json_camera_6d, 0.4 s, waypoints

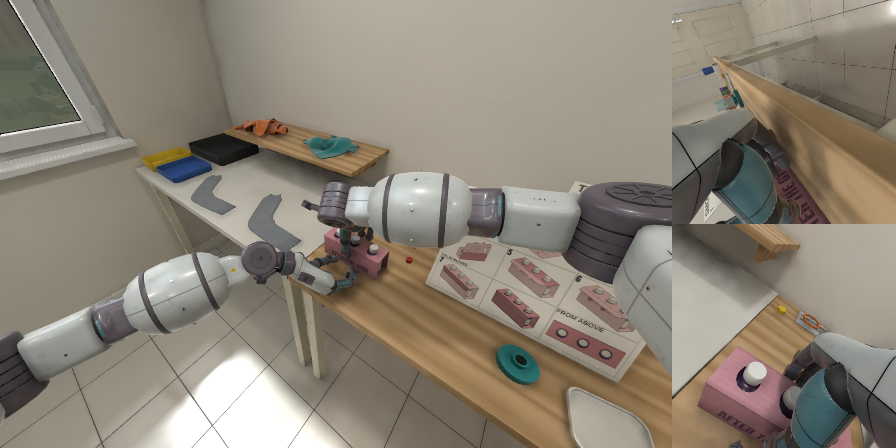R 60 68 755, 1 78 62, 61 -50 62, 64, tips 21 16 153, 30 100 155, 6 100 154. L 15 130 730, 59 -18 78, -70 -60 39, 41, tips 21 -27 153, 30 -89 155, 5 -88 154. Base. Head 9 38. Camera 582, 0 -79 -61
{"right": {"position": [0.060, 0.068, 0.755], "rotation": [-0.793, -0.373, 0.482, 0.610, -0.498, 0.617], "gripper": 0.064, "thumb": [0.021, 0.016, 0.153], "index": [0.030, 0.100, 0.155], "middle": [0.006, 0.100, 0.154]}, "left": {"position": [0.015, 0.130, 0.730], "rotation": [-0.403, 0.777, 0.483, -0.697, -0.603, 0.388], "gripper": 0.041, "thumb": [0.021, -0.027, 0.153], "index": [0.030, -0.089, 0.155], "middle": [0.005, -0.088, 0.154]}, "base": [0.000, 0.000, 0.000], "head": [0.152, 0.661]}

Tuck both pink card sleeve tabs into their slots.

{"right": {"position": [0.060, 0.068, 0.755], "rotation": [-0.793, -0.370, 0.484, 0.610, -0.484, 0.628], "gripper": 0.064, "thumb": [0.021, 0.015, 0.153], "index": [0.030, 0.101, 0.155], "middle": [0.006, 0.101, 0.154]}, "left": {"position": [0.002, 0.129, 0.715], "rotation": [-0.404, 0.775, 0.486, -0.692, -0.606, 0.392], "gripper": 0.041, "thumb": [0.021, -0.026, 0.153], "index": [0.030, -0.089, 0.154], "middle": [0.006, -0.090, 0.155]}, "base": [0.000, 0.000, 0.000], "head": [0.149, 0.661]}
